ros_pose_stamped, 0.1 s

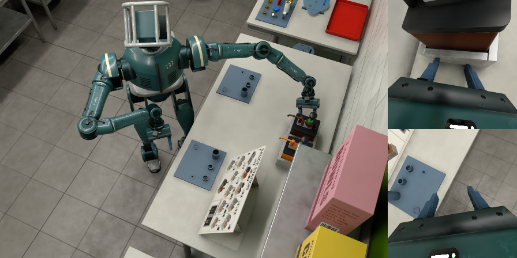R 406 -58 126, 53 0 -85, 1 -100 1, 70. L 394 727 44, 67 -14 -73, -57 -72 -39, 60. Base. Camera 1237 -89 1679, -50 11 -86, 25 97 -2
right_pose: {position: {x: 0.4058, y: -0.0578, z: 0.1257}, orientation: {x: 0.961, y: 0.005, z: 0.275, w: 0.002}}
right_gripper: {position: 0.0699}
left_pose: {position: {x: 0.3939, y: 0.7266, z: 0.0437}, orientation: {x: -0.854, y: 0.368, z: -0.360, w: 0.075}}
left_gripper: {position: 0.0598}
base: {forward: 0.0000, left: 0.0000, turn_left: 0.000}

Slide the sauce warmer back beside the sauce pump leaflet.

right_pose: {position: {x: 0.4069, y: -0.0582, z: 0.1250}, orientation: {x: 0.962, y: 0.005, z: 0.275, w: 0.001}}
left_pose: {position: {x: 0.4090, y: 0.7147, z: 0.0435}, orientation: {x: -0.850, y: 0.366, z: -0.372, w: 0.069}}
base: {forward: 0.0001, left: -0.0001, turn_left: -0.001}
